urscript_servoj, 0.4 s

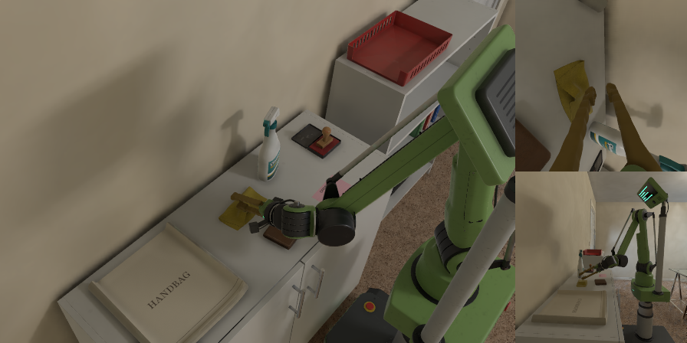R joints -42 14 145 -54 53 144, 623 303 72, 87 -8 -49, 49 17 85, 22. Torso joints 168. Camera -21 1006 1258, 43 -52 -74, -75 -66 4
servoj([-0.7385, 0.2370, 2.5377, -0.9415, 0.9288, 2.5165])
rq_move(198)
set_torso([0.168])

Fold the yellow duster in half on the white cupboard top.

servoj([-0.6587, 0.1591, 2.4428, -0.6397, 0.8420, 2.0498])
